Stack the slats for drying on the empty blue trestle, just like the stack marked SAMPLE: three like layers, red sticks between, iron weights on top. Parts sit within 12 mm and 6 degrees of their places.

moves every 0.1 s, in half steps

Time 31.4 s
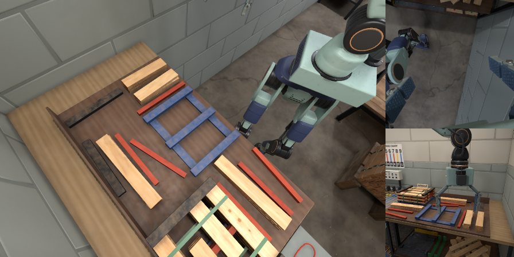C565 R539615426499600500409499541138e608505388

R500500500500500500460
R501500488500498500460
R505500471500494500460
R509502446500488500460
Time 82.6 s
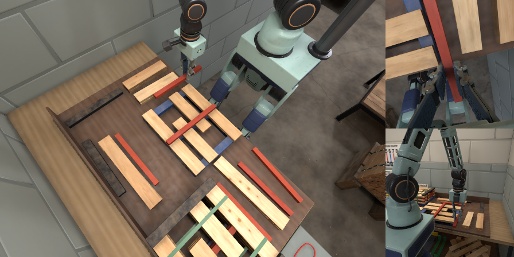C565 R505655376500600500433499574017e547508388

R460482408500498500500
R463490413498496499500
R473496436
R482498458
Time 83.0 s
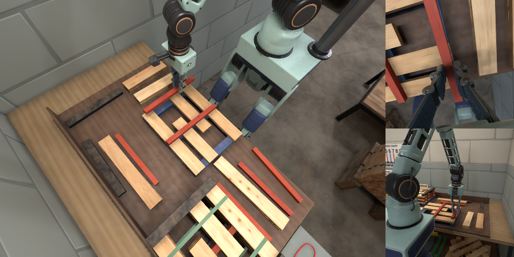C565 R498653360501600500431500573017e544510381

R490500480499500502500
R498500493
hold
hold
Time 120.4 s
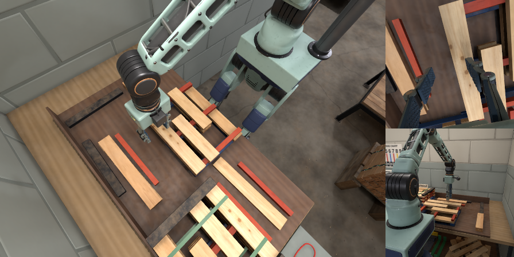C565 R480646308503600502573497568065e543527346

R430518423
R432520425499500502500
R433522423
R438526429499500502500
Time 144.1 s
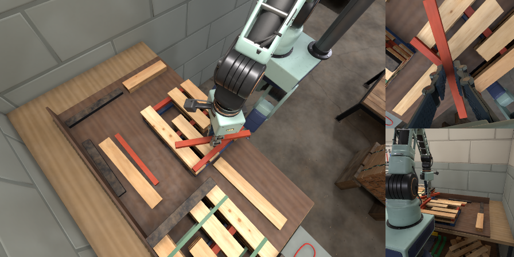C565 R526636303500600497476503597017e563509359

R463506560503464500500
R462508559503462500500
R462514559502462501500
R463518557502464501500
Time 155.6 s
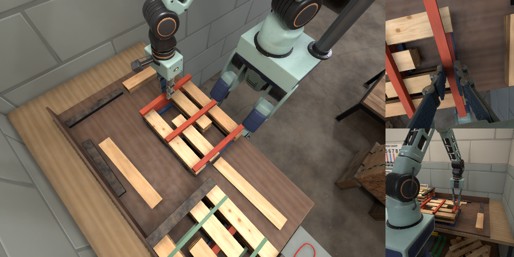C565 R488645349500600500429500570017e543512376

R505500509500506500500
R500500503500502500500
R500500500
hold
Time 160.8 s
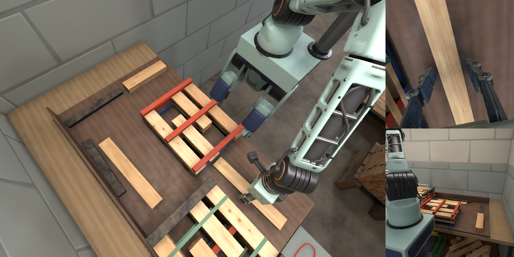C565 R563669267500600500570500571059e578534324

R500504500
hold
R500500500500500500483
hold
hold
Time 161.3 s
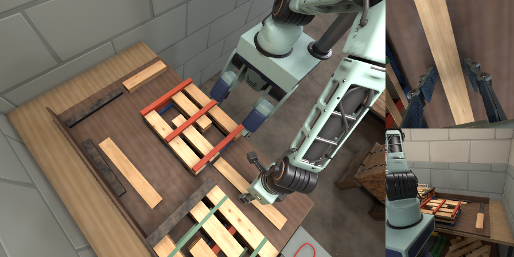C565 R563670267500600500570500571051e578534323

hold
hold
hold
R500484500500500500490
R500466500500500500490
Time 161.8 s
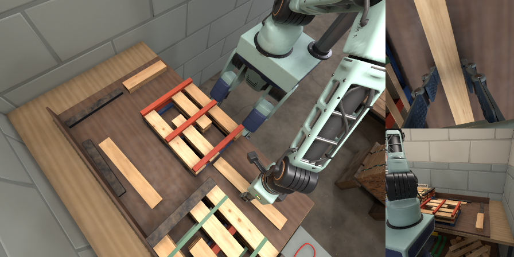C565 R563669267500600500570500571044e578533324

R500442500499500502490
R500424500
R500406500
R495400504
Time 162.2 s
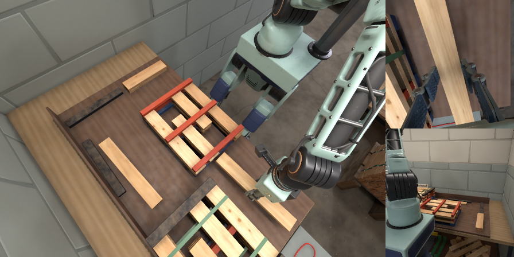C565 R563652267500600499570501571044e581524331

R467416520
R438442538
R419462549
R411472553501502498500
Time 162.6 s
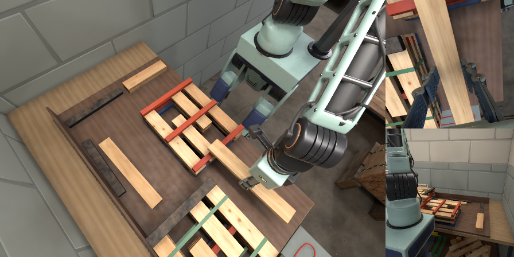C565 R551638274500600499570501571044e577516341

R410480554
R411482553
R410486554502502501500
R409488556
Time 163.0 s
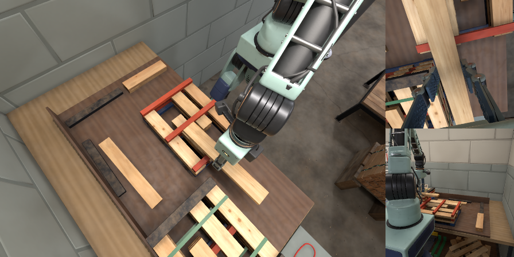C565 R531634286500600499571500570044e569514348

R410492554
R408496553500502500500
R408502553
R410510554
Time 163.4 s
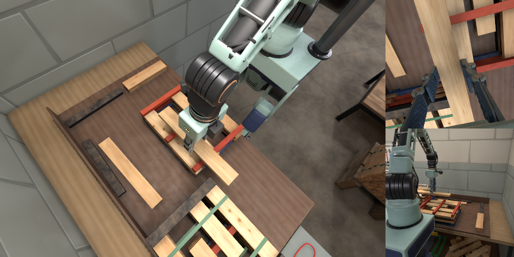C565 R511633299500600500572500570044e561514351

R419520549
R431528540500502503500
R452532529
R472528516
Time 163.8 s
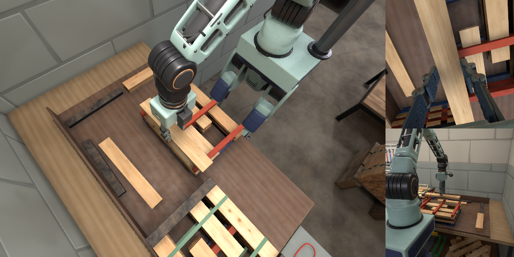C565 R496639308500600500572500569044e553517351

R488516506500500500500
hold
hold
hold
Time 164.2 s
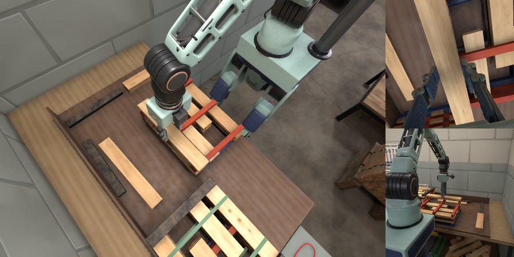C565 R494641309500600500572500569044e551518350

hold
hold
R496514502500502500500
R495526504
R497528500
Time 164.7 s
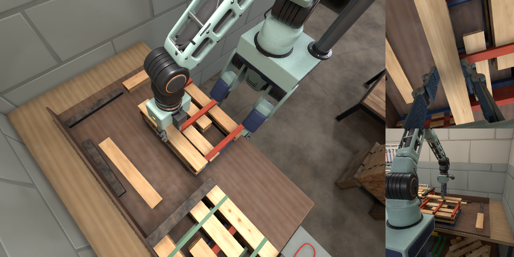C565 R493644309500600500573500568044e550520349

R500520500
R500514500
R500508500500500500514
R500504500500500500509
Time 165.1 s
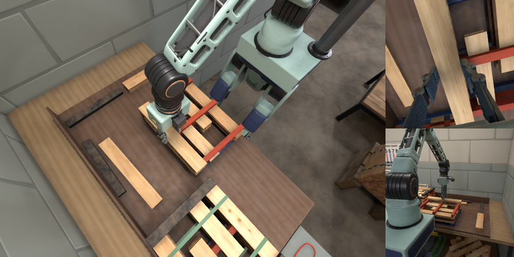C565 R493647309500600500573500568047e549521348

hold
hold
hold
hold
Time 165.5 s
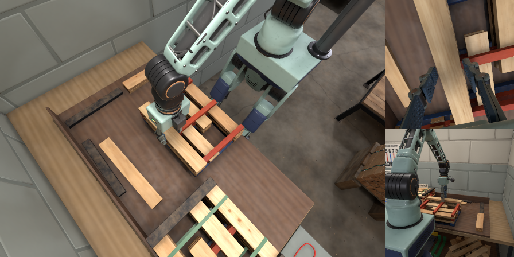C565 R493648309500600500573500568053e549521348

R500482500
R498466503500496500500
R491462518500486500500
R483468538500474500506
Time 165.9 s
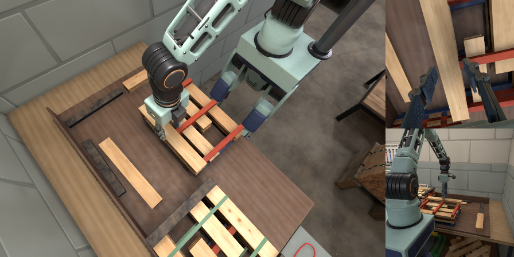C565 R492641312500600500568500574053e550519351

R477476553500468500500
R474484563498464499500
R471492566498462499500
R471498566500464500500
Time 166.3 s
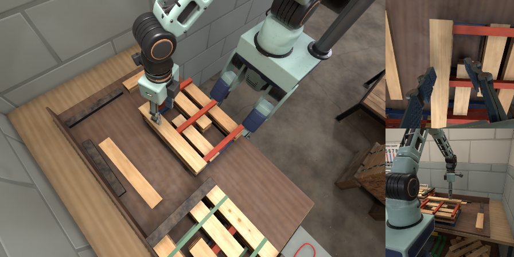C565 R486638326500600499545501589059e548515360

R471500566500464500500
R471502566500464500500
R471504566500464500500
R473506565500462500500
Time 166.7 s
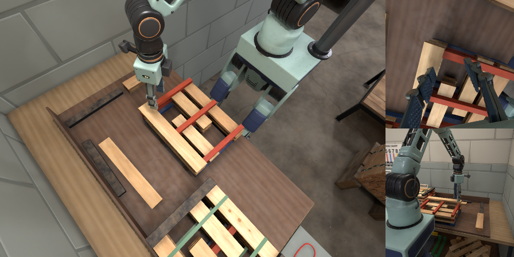C565 R480639340500600499518501598059e544514367

R471508566500462500500
R471510566500464500500
R471512566500464500500e475504536
R471514566502464501500e476506537
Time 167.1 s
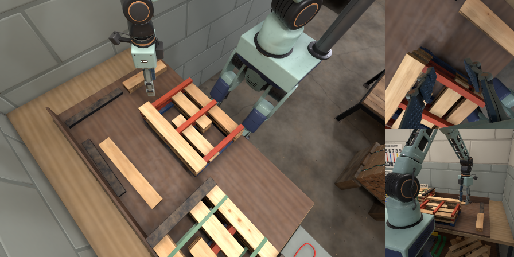C565 R474641355500600499490501600059e539514374

R473516565502464501500
R474518563500462500500
R473520565500464500500
R471522564500464500500
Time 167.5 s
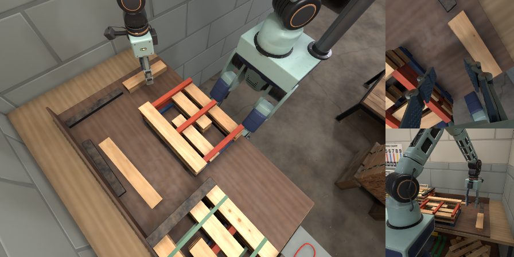C565 R468645370500600500463500593059e533517382

R473526560500464500500
R475530559500464500500
R477534553499466502500
R481534544499470502500
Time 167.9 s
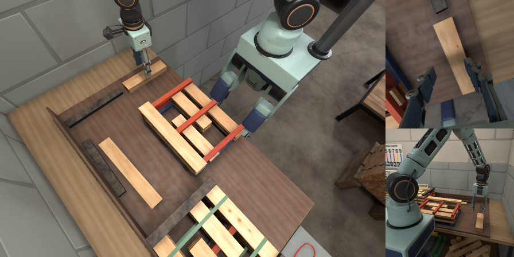C565 R463652382500600499439501580059e527521390

R488530529500478500500
R494524518502484501500
R497512508
hold
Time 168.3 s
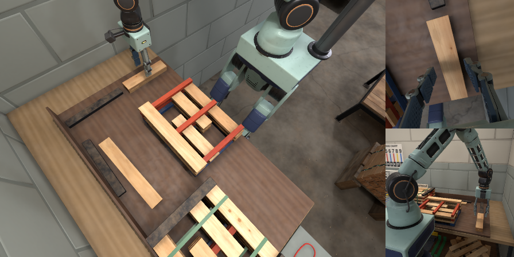C565 R461656385500600500432500573059e523524393

R500500500500500500500
hold
R500504500
R502518501
R502536501
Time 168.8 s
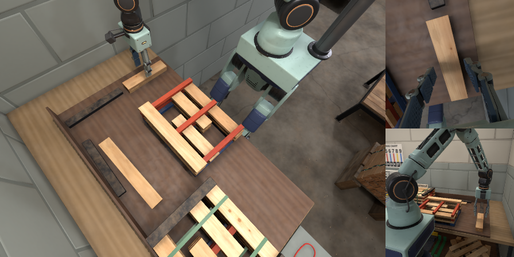C565 R461658385500600500432500573059e522525393

R502542501
R500536500
R500524500
R500512500
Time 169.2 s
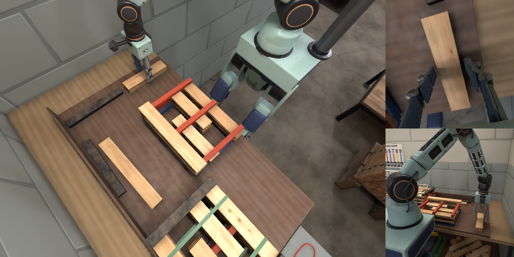C565 R462666385500600500432500573059e519529392

R500504500
hold
R500500500500500500483
hold
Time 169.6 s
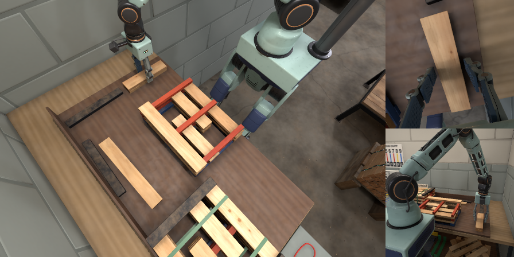C565 R462666386500600500432500573057e518529392

hold
hold
hold
hold
R500486500500500500490
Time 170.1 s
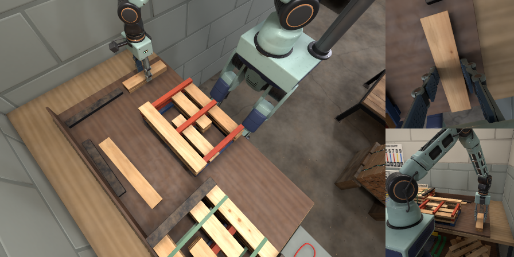C565 R462666386500600500432500573044e518529392

R501468498500502500490
R505452494500512500490
R510442487500524500500
R521440473500532500500
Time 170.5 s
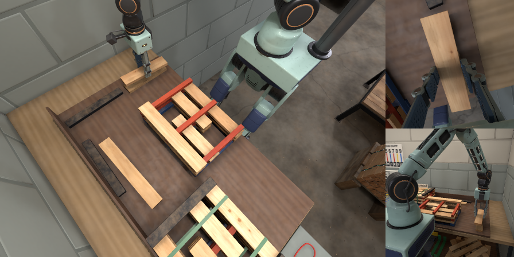C565 R463657384500600500439500579044e524524391

R529442459501536498500
R538450448501536498500
R541460443501536498500
R545468439500538500500
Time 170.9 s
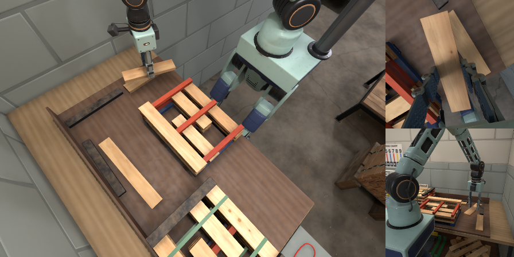C565 R470646373500600500463500593044e534516384

R546474437500536500500
R547480436501536498500
R546484434500538497500
R547486433498538499500
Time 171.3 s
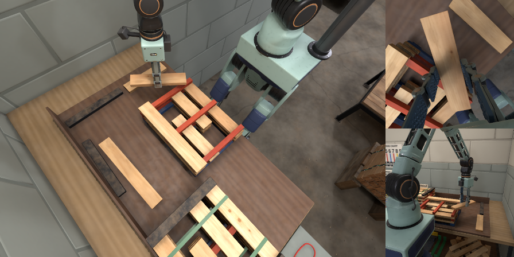C565 R480641359500600500491500600044e543512377

R549490434500536500500
R549492434500536500500
R547494433500536500500
R547496433501536498500
